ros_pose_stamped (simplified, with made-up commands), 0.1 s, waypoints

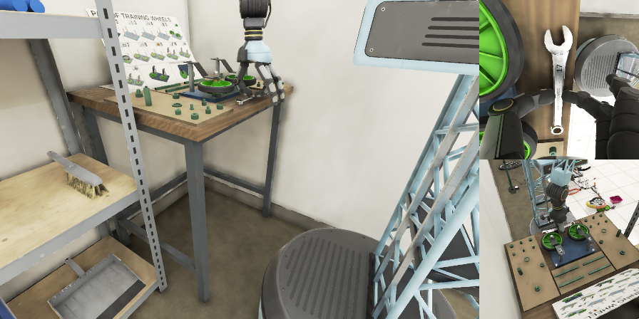R 494 -167 815, -8 2 -100, -99 9 8, 10, tips 0 -19 158, 30 94 176, 0 14 161, -30 95 176. Base. Camera 149 585 1012, 40 -78 -49, -88 -48 3
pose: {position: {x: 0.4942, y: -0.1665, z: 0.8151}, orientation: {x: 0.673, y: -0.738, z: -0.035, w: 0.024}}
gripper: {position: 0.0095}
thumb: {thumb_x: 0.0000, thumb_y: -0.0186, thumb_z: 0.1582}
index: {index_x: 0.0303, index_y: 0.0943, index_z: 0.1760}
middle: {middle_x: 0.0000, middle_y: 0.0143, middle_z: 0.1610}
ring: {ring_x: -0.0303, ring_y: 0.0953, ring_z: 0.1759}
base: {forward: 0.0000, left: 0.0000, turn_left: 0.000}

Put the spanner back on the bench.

pose: {position: {x: 0.4942, y: -0.1663, z: 0.8086}, orientation: {x: 0.674, y: -0.736, z: -0.046, w: 0.028}}
gripper: {position: 0.0000}
thumb: {thumb_x: 0.0000, thumb_y: -0.0124, thumb_z: 0.1549}
index: {index_x: 0.0303, index_y: 0.0951, index_z: 0.1761}
middle: {middle_x: 0.0000, middle_y: 0.0030, middle_z: 0.1548}
ring: {ring_x: -0.0303, ring_y: 0.0950, ring_z: 0.1760}
